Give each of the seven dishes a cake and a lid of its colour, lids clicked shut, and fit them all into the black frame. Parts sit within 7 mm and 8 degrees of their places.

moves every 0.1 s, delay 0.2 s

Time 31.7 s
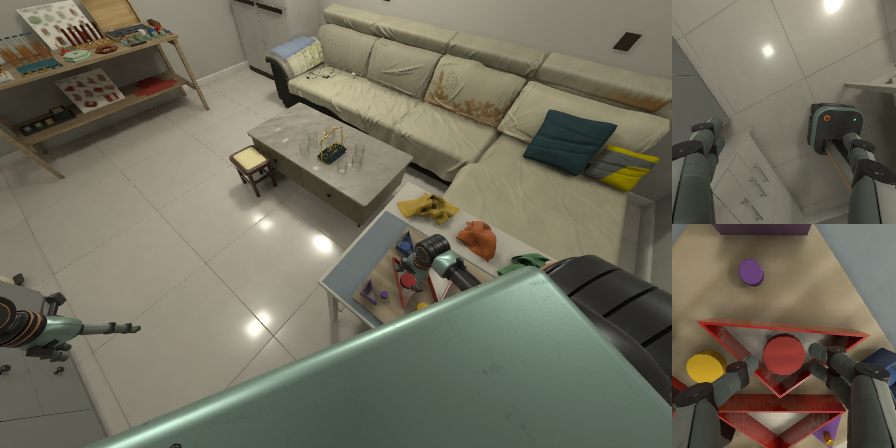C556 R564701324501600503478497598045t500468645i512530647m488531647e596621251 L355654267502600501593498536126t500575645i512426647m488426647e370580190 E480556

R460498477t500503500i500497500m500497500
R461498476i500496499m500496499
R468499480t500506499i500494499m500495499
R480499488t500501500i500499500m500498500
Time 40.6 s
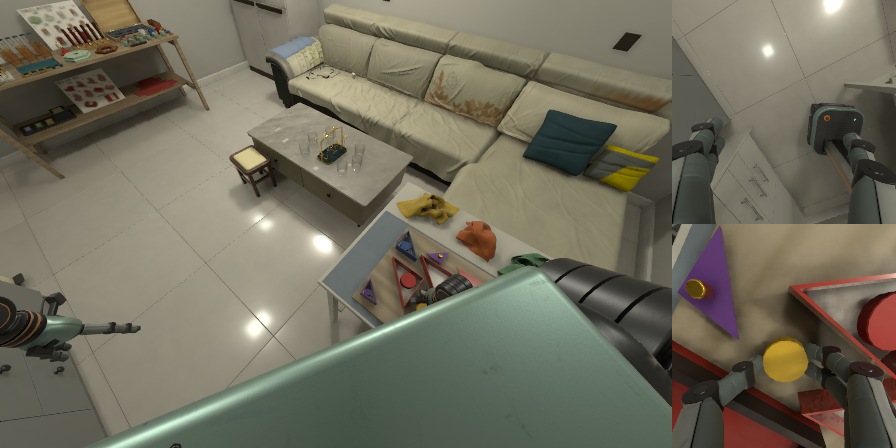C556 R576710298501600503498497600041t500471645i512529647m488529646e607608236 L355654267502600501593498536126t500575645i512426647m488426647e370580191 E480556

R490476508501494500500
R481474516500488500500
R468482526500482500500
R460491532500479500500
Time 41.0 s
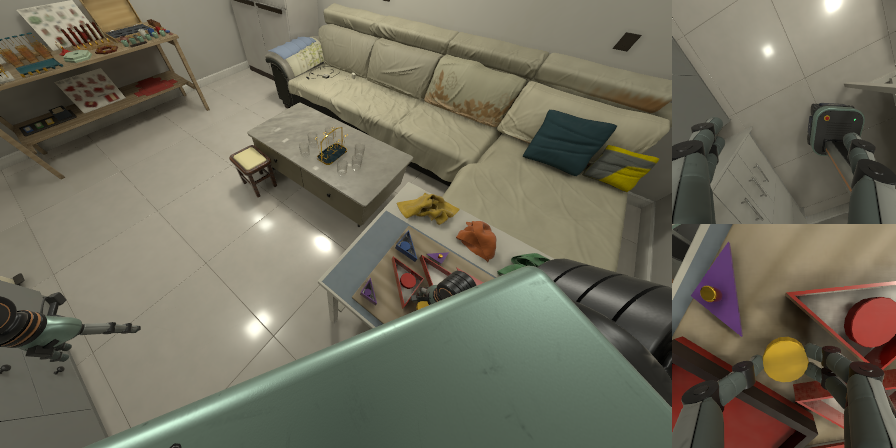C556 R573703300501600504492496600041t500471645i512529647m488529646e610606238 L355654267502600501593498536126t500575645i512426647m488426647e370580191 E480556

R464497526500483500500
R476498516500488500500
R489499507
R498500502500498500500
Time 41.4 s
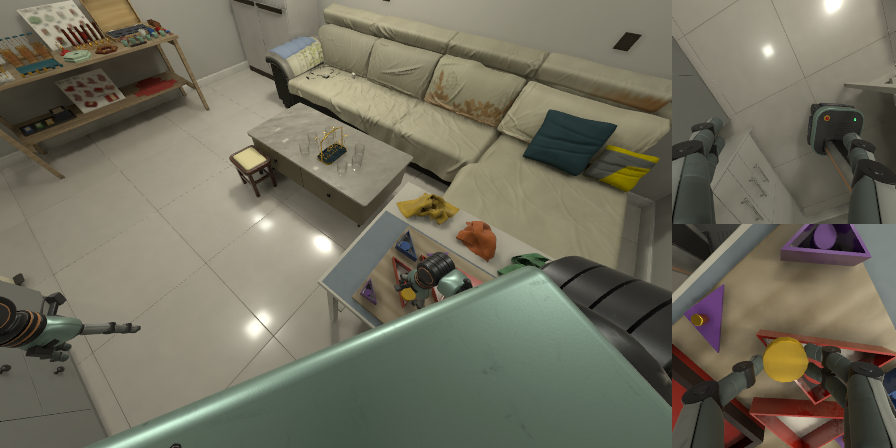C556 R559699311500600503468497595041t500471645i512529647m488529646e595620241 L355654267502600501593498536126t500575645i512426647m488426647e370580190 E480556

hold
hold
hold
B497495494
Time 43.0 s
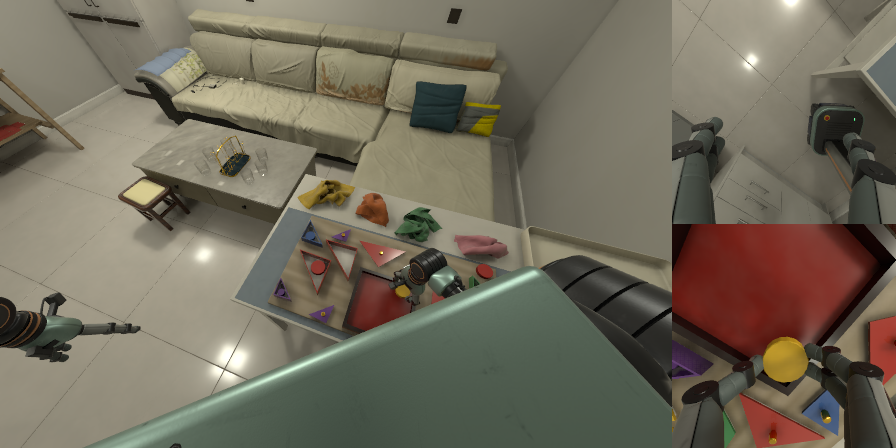C556 R557699312500600503465497593041t500471645i512529647m488529646e598620237 L355654267502600501593498536126t500575645i512426647m488426647e373580193 E480556

B472453437
B476460446
B481468456
B487477470
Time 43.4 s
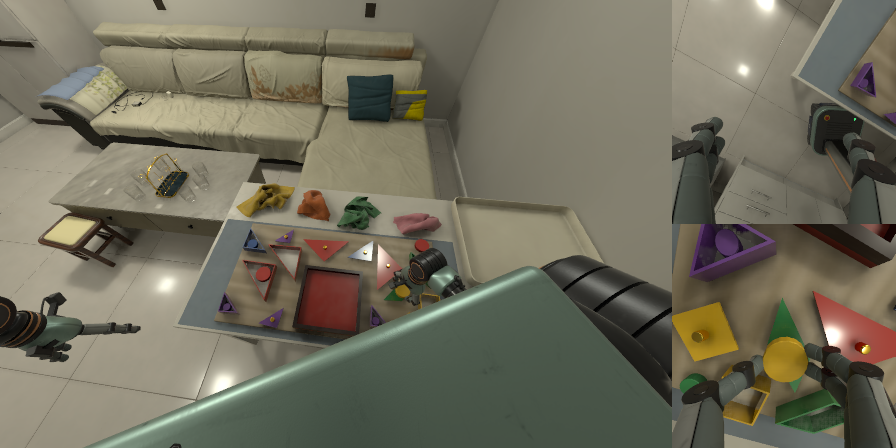C556 R557699312500600503464497593041t500471645i512529647m488529646e595620239 L354654267502600501593498536126t500575645i512426647m488426647e370580192 E480556

R497498499500500499500 B492486481
hold
hold
hold
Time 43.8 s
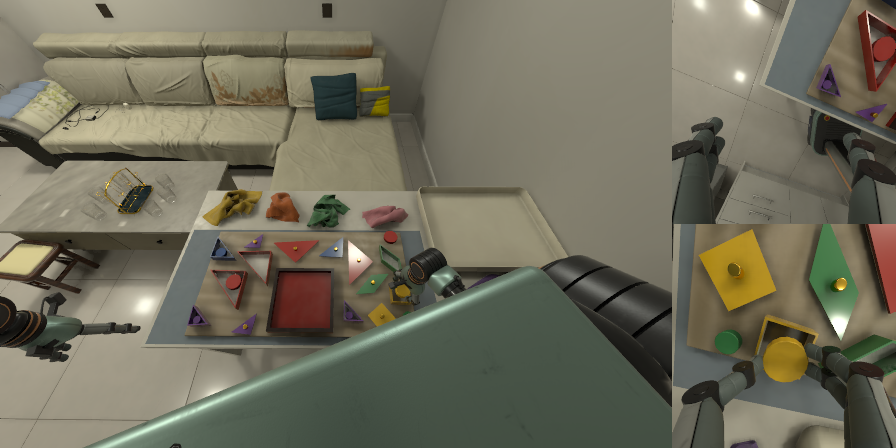C556 R556699312500600503464497593041t500471645i512529647m488529646e592621241 L354654267502600501593498536126t500575645i512426647m488426647e368580191 E480556

hold
hold
hold
R502504499
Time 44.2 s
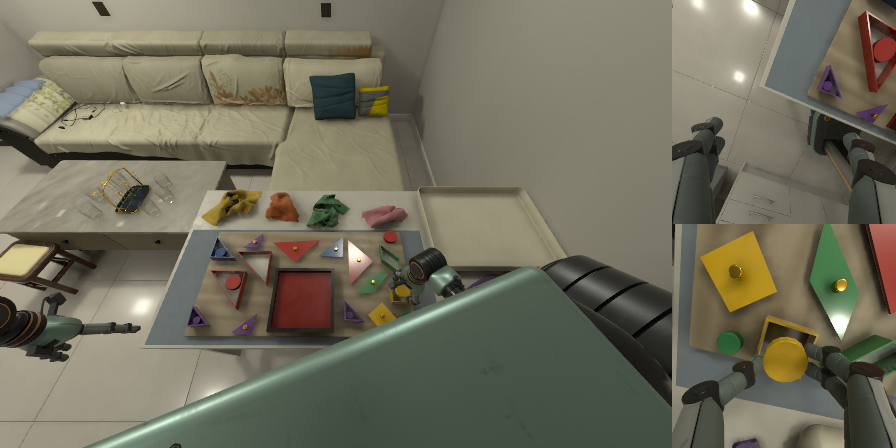C556 R558699312501600503464497593041t500471645i512529647m488529646e594621241 L355655267503600501593497536126t500575645i512426647m488426647e371580190 E480556

R501508499
R500508499
R500505499
R500503499500500501500
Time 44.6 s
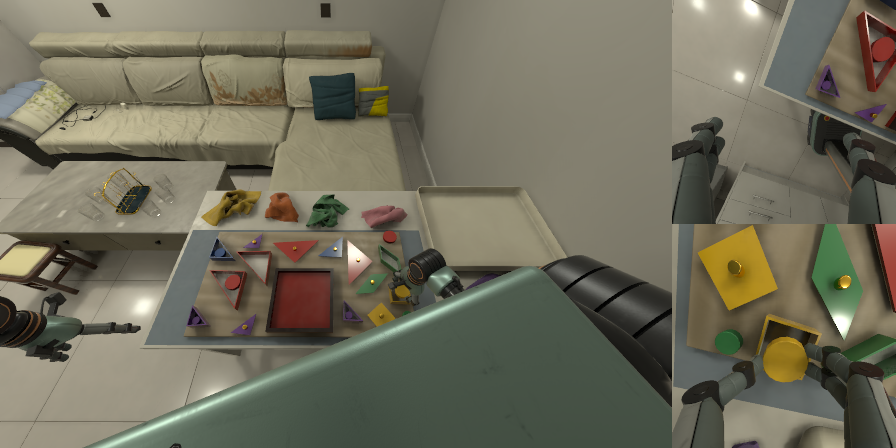C556 R557701312500600503464497593041t500471645i512529647m488529646e592621241 L355654267502600501593498536126t500575645i512426647m488426647e370580190 E480556

Rt500508498i500493499m500494499
Rt500503500i500498500m500498500
R501500500t500499500i500501500m500501500
R501500500t500498500i500502500m500502500
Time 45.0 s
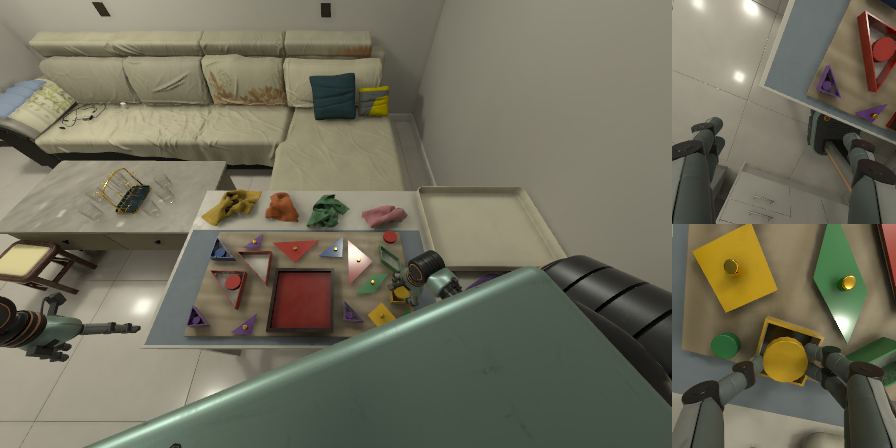C556 R557703312500600503464497593041t500471645i512529647m488529646e592622241 L355654267502600501593498536126t500575645i512426647m488426647e370580190 E480556

Rt500496500i500503500m500503500
Rt500495500i500504500m500504500
Rt500494500i500504500m500504500
Rt500494500m500502500
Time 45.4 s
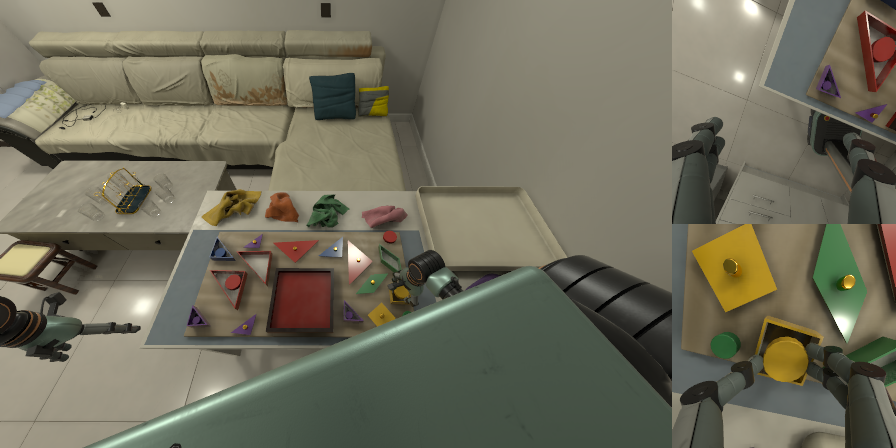C556 R557703312500600503464497593046t500469645i512532647m488532647e592622241 L355654267502600501593498536126t500575645i512426647m488426647e370580190 E480556

Rt500495500m500501500
Rt500498500
Rt500504500i500495500m500496500
R501496498500498500500m500495500
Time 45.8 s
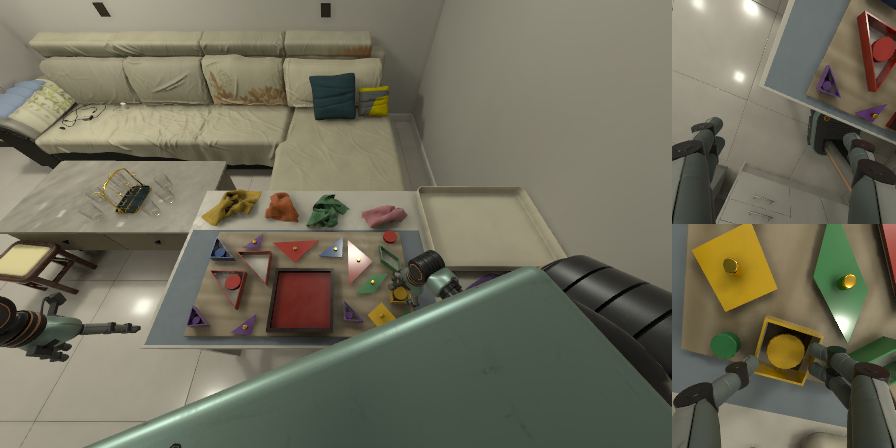C556 R557703312500600503464497593055t500463645i512535647m488535647e592622241 L355654267502600501593498536126t500575645i512426647m488426647e370580190 E480556

R502493496500494500500t500505500
R504495489500483500500t500501500m500499500
R505498481500472500500t500505499i500496499m500496499
R507500474500462500500t500501500i500498500m500499500
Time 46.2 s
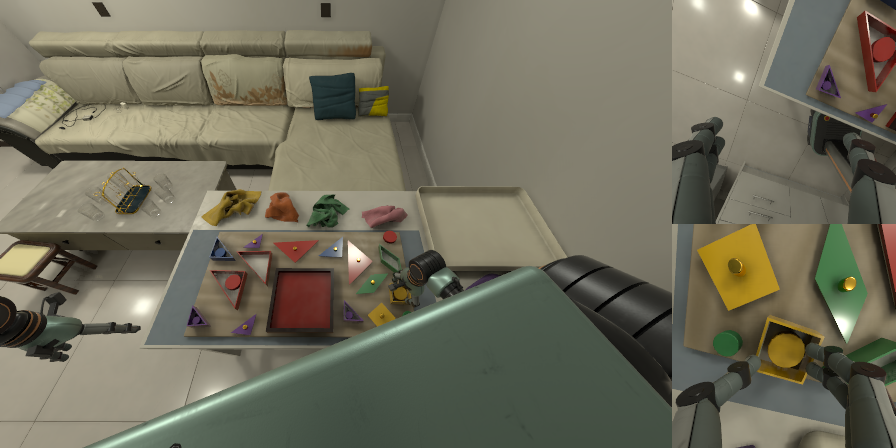C556 R558701311500600503459497591047t500467645i512531647m488531647e594620240 L355654267502600501593498536126t500575645i512426647m488426647e370580190 E480556

R508501471500457500500t500505499i500495499m500496499
R507501471500456500500t500500501i500501500m500501500
R506499472500457500500
R505499479500466501500
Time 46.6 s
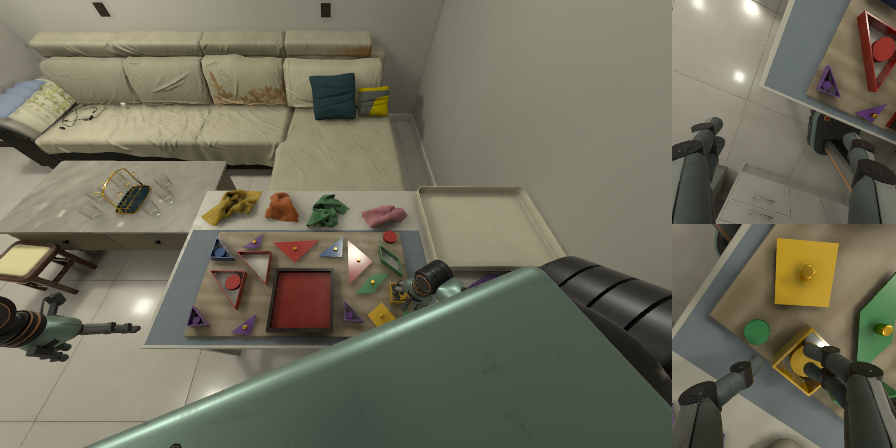C556 R560701300498600503417497556041t500470645i512527646m488528646e599615233 L355654267502600501593498536126t500575645i512426647m488426647e370580191 E480556

R504500486500477501500
R502501494500489500500
R501500498
hold
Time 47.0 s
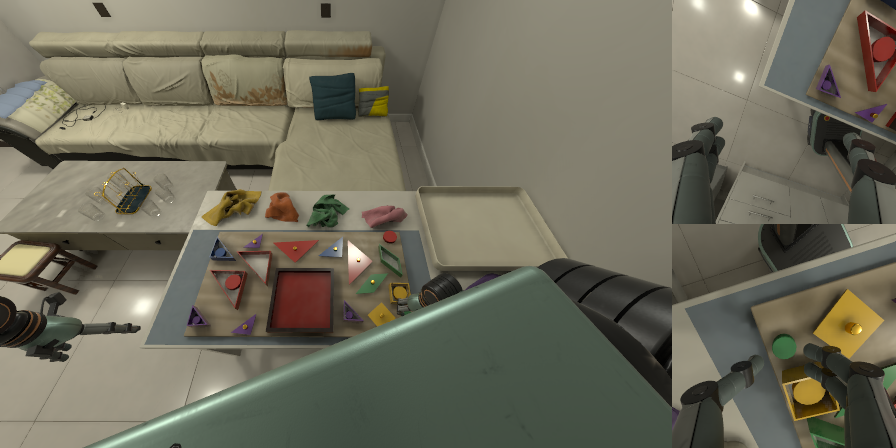C556 R562701292497600502401496516043t500469646i512529646m488530646e601611229 L355654267502600501593498536126t500575645i512426647m488426647e370580191 E480556

hold
R500509500
R500517500
R500518500
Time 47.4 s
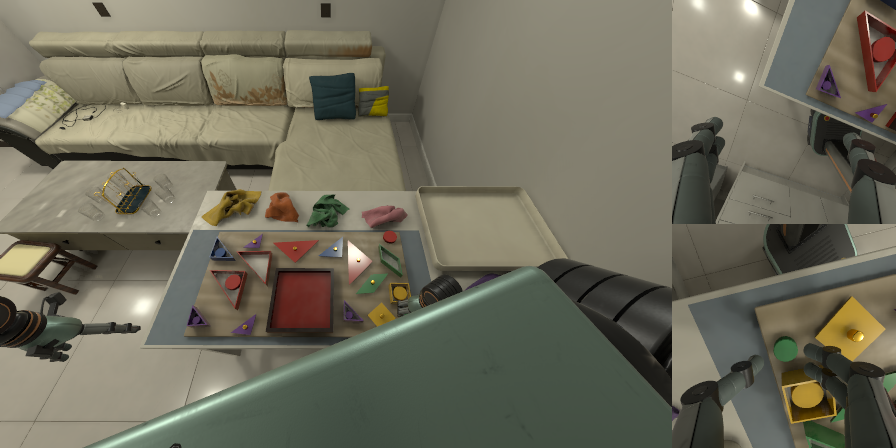C556 R562702292497600502401497515044t500469646i512529646m488530646e600612229 L355654267502600501593498536126t500575645i512426647m488426647e370580191 E480556

R501514500t500504499i500497500m500497500
R501510500i500498500m500498500
R501506500t500504500i500497500
R501503500t500504500i500495500m500496500
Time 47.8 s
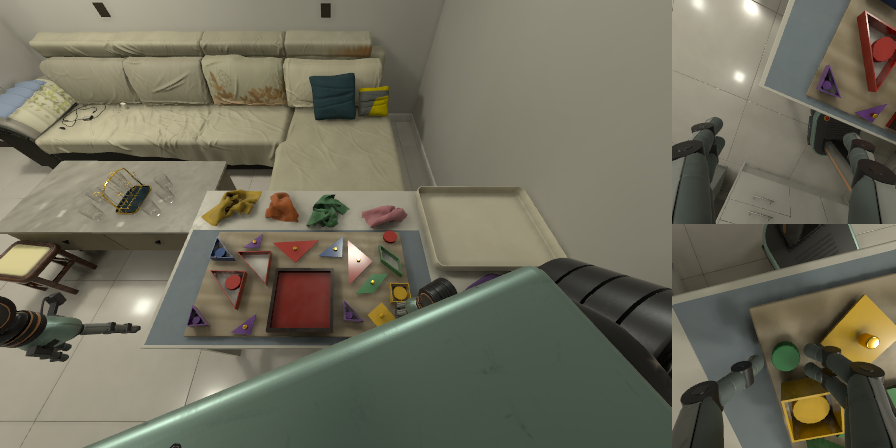C556 R561709292497600501401497515041t500470645i512528646m488529646e596615228 L355654267502600501593498536126t500575645i512426647m488426647e370580191 E480556

Rt500504500
Rt500505500i500495500m500496500
Rt500505500i500495500m500496500
Rt500504500i500495500m500496500
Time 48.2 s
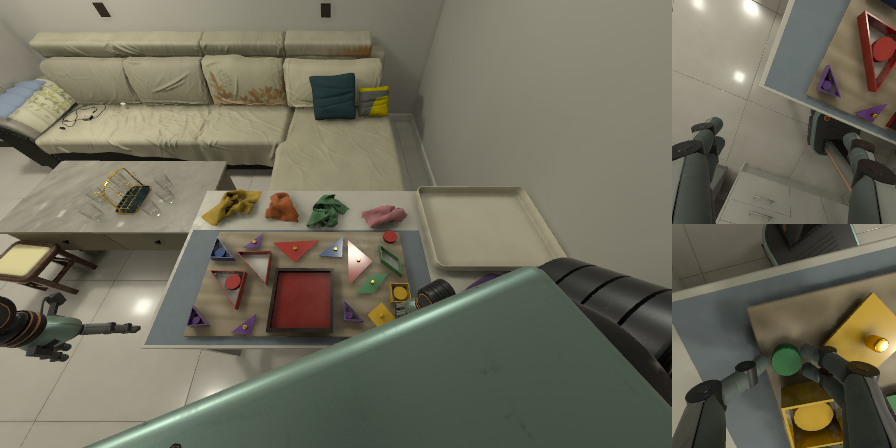C556 R561710293497600502401497515032t500475645i512524646m488525646e595615228 L355654267502600501593498536126t500575645i512426647m488426647e370580191 E480556

Rt500499500i500499500m500496500
Rt500499500i500501500m500496501
R501500500t500503499i500498499m500499500
Rt500508498i500495499m500498499
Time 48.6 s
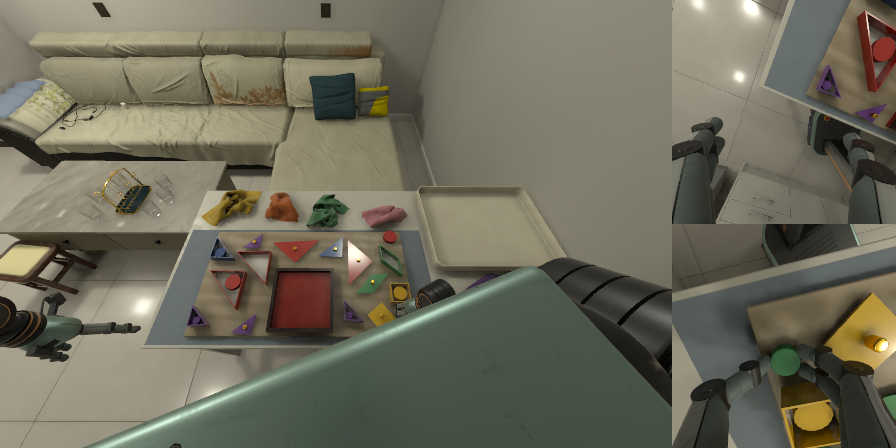C556 R561710293497600502401497515028t500477646i512522647m488522646e595615228 L355654267502600501593498536126t500575645i512426647m488426647e370580191 E480556

R501498500i500494499
R501490500t500508498m500496499
R500480502500501500500i500493498m500495499
R498473514500505500500
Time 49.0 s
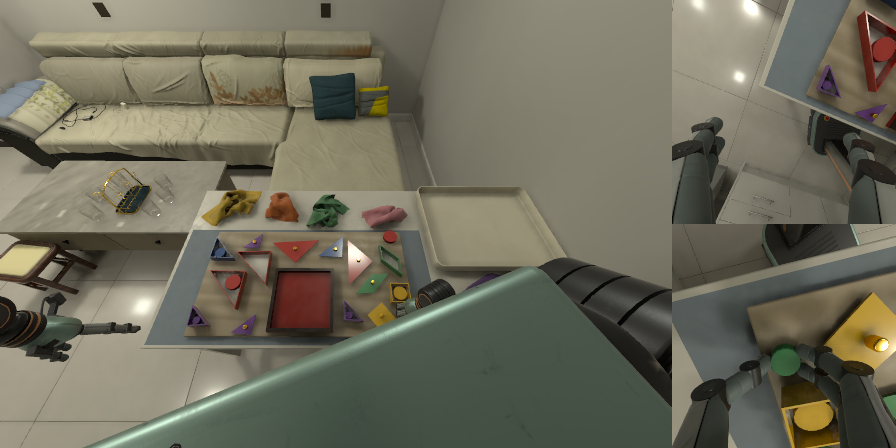C556 R561709293497600502401497515025t500479645i512521647m488522646e596615229 L355654267502600501593498536126t500575645i512426647m488426647e370580191 E480556

R495472529500509500500t500508498i500492498m500494499
R492481547500515500500m500494498
R490492559500520500500
R489498565500523500500t500509497
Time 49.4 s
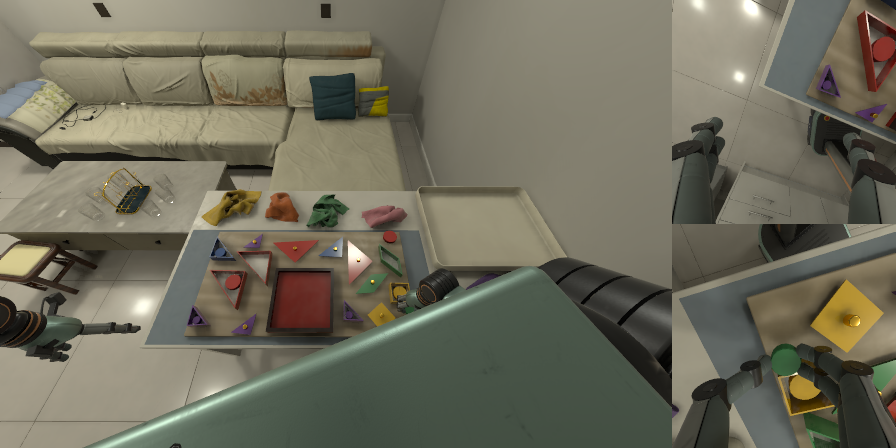C556 R560699301498600502403497524025t500479645i512521647m488521647e599616238 L355654267502600501593498536126t500575645i512426647m488426647e370580191 E480556

R489499566500523500500
R490500563500522500500
R490500561500521500500i500492497m500494498
R493500547501516500500t500511496i500491497m500493498
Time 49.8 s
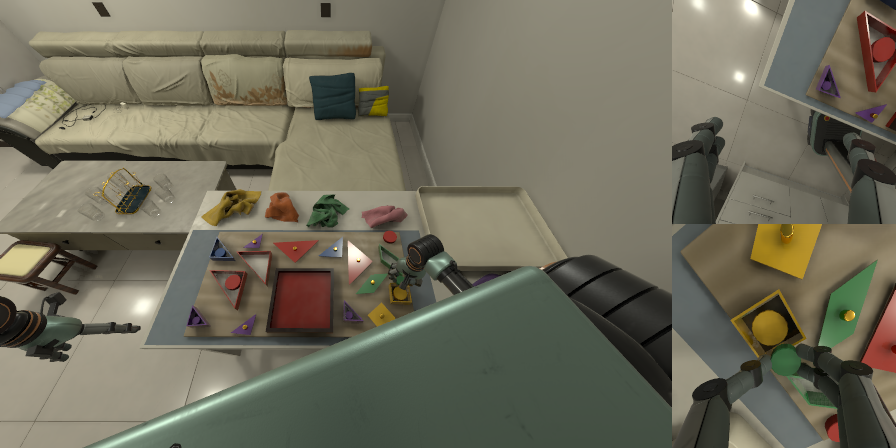C556 R555698327498600502415497553024t500479646i512521647m488521646e587626257 L355654267502600501593498536126t500575645i512426647m488426647e370580190 E480556

R495499529501510500500
R499499514501506500500
hold
hold
